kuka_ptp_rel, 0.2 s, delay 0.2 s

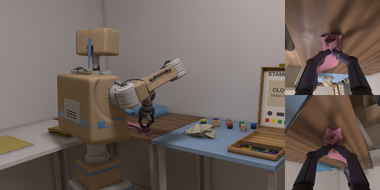R joints 113 2 -110 113 -44 -11 44, 351 56 45, 21 46 -86, -91 42 0, 0, tips 0 -8 147, 0 8 148. L joints 113 69 -106 132 -65 4 5, 344 287 44, 19 -32 -93, 86 51 0, 0, tips 0 6 147, 0 -10 148. Torso joints 371. Base. Camera -652 -1417 521, 55 82 -16, 82 -56 -5

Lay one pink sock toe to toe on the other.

R: GRIP(30.4)
R: SET_thumb({thumb_x 0.0, thumb_y -30.1, thumb_z 3.9})
R: SET_index({index_x 0.0, index_y 31.9, index_z 4.9})
L: GRIP(6.8)
L: SET_thumb({thumb_x 0.0, thumb_y 17.1, thumb_z 2.0})
L: SET_index({index_x 0.0, index_y -14.0, index_z 3.0})
